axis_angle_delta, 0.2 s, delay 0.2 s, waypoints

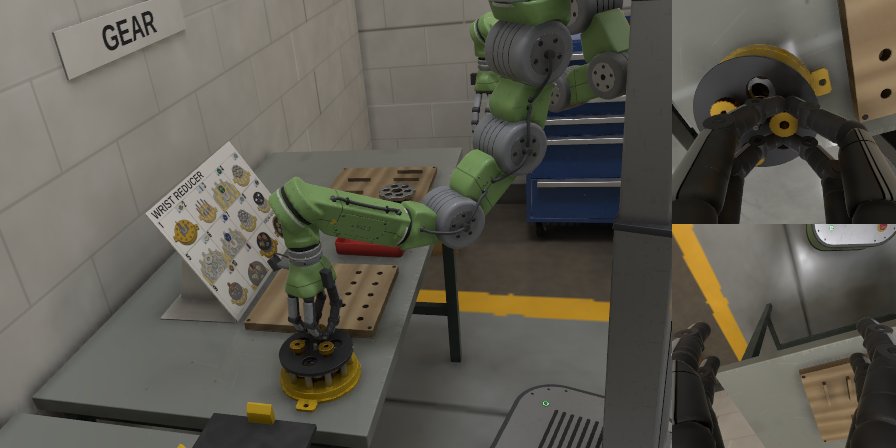R 377 -371 144, 0 0 -100, 0 100 0, 126, tips 18 -74 147, 18 74 147, -18 74 147, -18 -74 147. L 351 572 66, 0 0 -100, -8 -100 0, 0, tips 19 6 146, 18 -6 146, -18 -6 146, -18 6 146. Base. Camera -291 1336 761, 53 -72 -44, -83 -54 -14

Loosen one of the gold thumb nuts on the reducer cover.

right position: -0.1 0.0 0.0; rotation: 0.71 -0.70 -0.03 0.1
left position: 0.0 0.0 0.9; rotation: -0.01 0.00 -1.00 25.2; gripper: 0.7; thumb: 0.0 0.8 0.1; index: 0.0 -0.8 0.0; middle: 0.0 -0.8 0.0; ring: 0.0 0.8 0.0
base: 0.0 0.0 0.0
